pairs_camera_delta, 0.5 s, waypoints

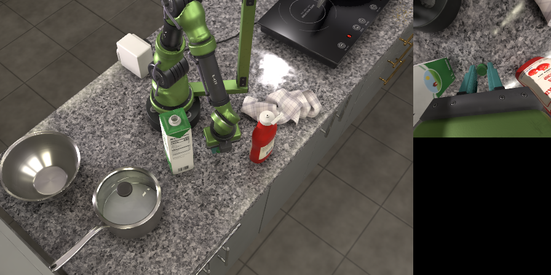R 37 26 1330, -5 35 93, 96 -24 14, 26. Camera 1187, -1 -53 -85

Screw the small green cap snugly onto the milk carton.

position x=-22 y=-96 z=-163 rotation rx=+0.2 ry=+2.4 rz=+4.0 grip=-26
